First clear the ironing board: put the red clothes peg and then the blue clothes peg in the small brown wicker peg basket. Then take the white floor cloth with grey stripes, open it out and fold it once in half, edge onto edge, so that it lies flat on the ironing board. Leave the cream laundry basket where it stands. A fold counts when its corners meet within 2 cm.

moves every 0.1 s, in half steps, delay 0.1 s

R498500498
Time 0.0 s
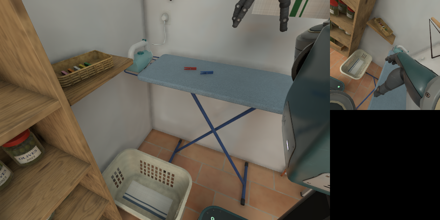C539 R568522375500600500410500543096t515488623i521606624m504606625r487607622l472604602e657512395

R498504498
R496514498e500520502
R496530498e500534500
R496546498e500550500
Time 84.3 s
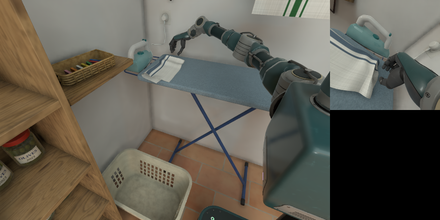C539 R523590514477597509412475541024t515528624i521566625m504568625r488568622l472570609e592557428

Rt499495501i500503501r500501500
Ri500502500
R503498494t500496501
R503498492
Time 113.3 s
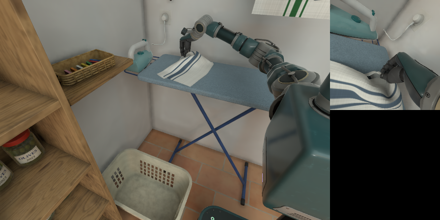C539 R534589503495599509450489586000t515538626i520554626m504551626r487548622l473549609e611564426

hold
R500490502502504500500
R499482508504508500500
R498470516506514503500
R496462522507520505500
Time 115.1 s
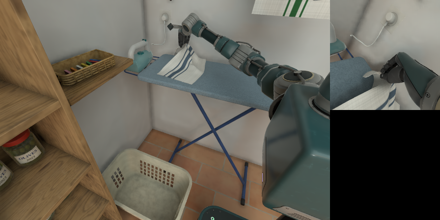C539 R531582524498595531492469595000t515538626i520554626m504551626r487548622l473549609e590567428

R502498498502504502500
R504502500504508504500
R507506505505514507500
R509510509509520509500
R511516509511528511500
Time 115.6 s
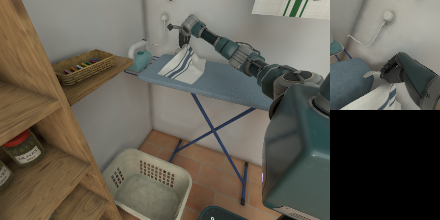C539 R532583525497594533497467594000t515538626i520554626m504551626r487548622l473549609e591568428

R513518510511530513500e490508499
R515522508511532513500e488510499
R518526504511532511500e488510499
R518536498509528509500e492518497
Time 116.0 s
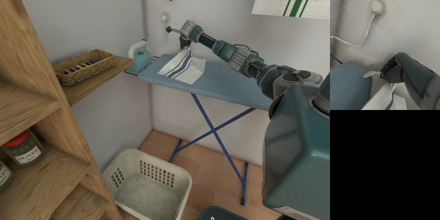C539 R535586528496591540519461590000t515538626i520554626m504551626r487548622l473549609e590570427

R521538494507526507500
R521542488505524507500
R519538488505522507500
R515530490506516505500
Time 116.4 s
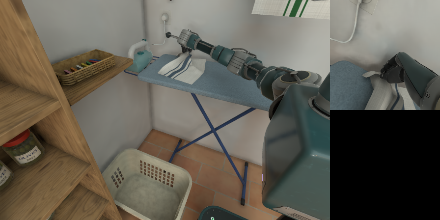C539 R538594527499589546538458582000t515538626i520554626m504551626r487548622l473549609e589573427

R511520491504512502500
R507510493
hold
hold
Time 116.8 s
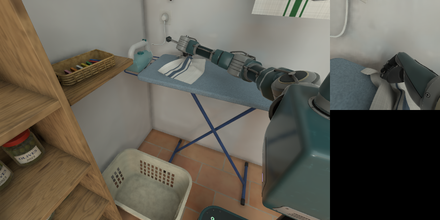C539 R540599526501587549546456577000t515538625i520554626m504551626r487548622l473549609e590576426

hold
R502490498t502520493i500489496m500495498r500499500l500501500
R502480500t501513495i500493497m500498498r500502500l500503500
R502466500t500500498i500503499m500506499r500508500l499512501
R502458496t500502499i500500499m500502499r501505500l500505500
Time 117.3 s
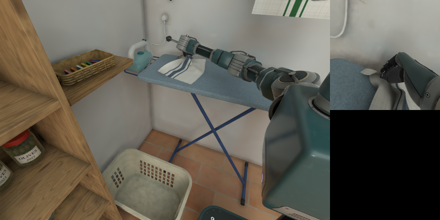C539 R541597527501588548546457577000t515538626i521554626m504552626r487549622l473550609e590575426

R503448490500494500500t500496499i500506499m500507500r501509500l500507500
R506446487500486498500t500488499i500512499m500510500r501508499l499509499
R508458487498476496500t500486500i500513500m500512501r500508499l500508500
R507476489498466496500t500491500i500508500m500508500r499509500l500508500
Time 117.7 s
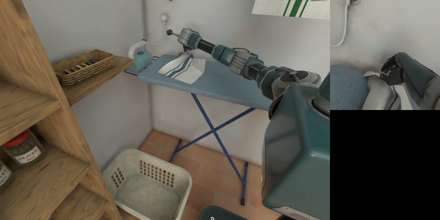C539 R541588526500588548543457579010t515535624i521560625m504560625r488559622l472561610e592572427

R507486489498462496500i500502501l501506500
R507486489498460498500
R505484489498460498500r500501500
R505484489498460496500t500501500
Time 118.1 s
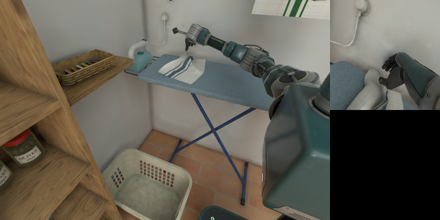C539 R542585524491589546520457588026t515526624i521567625m504567625r487568622l473570609e604569427

R508486487498462496500
R508488487498462496500
R508486487498460496500
R508486487498460496500
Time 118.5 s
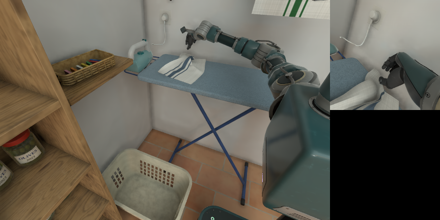C539 R543582522482590541494458590025t515526624i521567626m504568625r487568621l473570609e615564425

R507484489498462498500
R507486489498462498500
R507486489498462496500
R510486487498462496500
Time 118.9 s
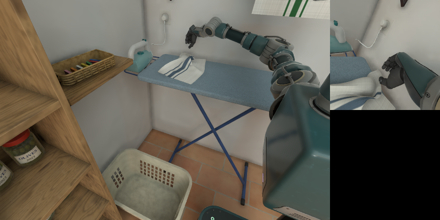C539 R543580520474591534469459586025t515527624i521567626m504568625r487568621l473570609e620559423

R508484487498460496500
R505484489500460496500
R503486488500464498500
R503488490498468498500
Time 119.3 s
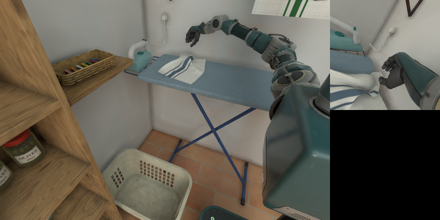C539 R545577518469592525446461574025t515527624i521567626m504568625r487568621l473570609e621558423

R503490490498476498500
R503494492500484498500
hold
R502496496
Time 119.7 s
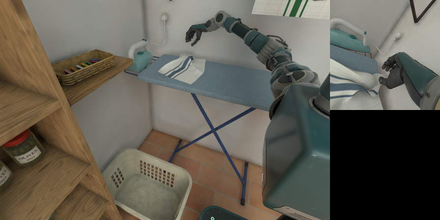C539 R545576516467592519433463564025t515527624i521567626m504568625r487568621l473570609e618560424

hold
hold
hold
R500502496
R500516496e496516502
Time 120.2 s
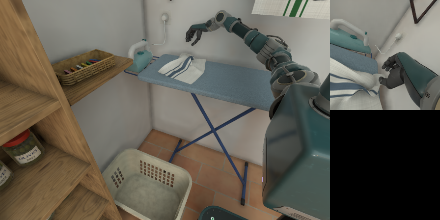C539 R545576516467592519432463564025t515527624i521567626m504568625r487568621l473570609e618560424

R502534496e498530502
R502546496e498540500
R502540496e498540502
R501536494e496540502
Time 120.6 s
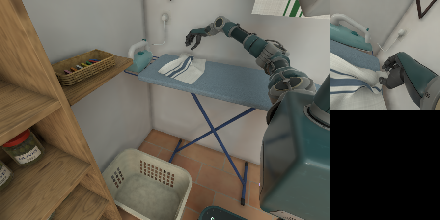C539 R545583516467592519432463564025t515527624i521567626m504568625r487568621l473570609e618564424

R500528496e492540503
R500516496e489536505
Re491520505
hold
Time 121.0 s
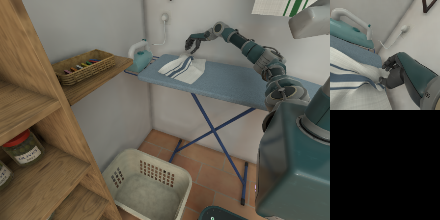C539 R545588516467592519432463564025t515527624i521567626m504568625r487568621l473570609e618572424

hold
hold
hold
R510498487500496498500
R519498474500494496500
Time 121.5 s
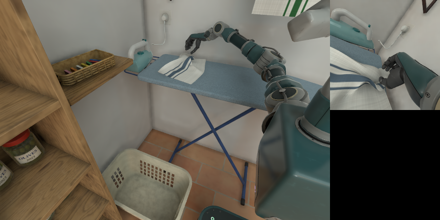C539 R545588516467592519432463564025t515527624i521567626m504568625r487568621l473570609e618572424

R538496452501488490500
R550498433501484488500
R555506424502482486500e575442458
R552518429501484488500e563450459
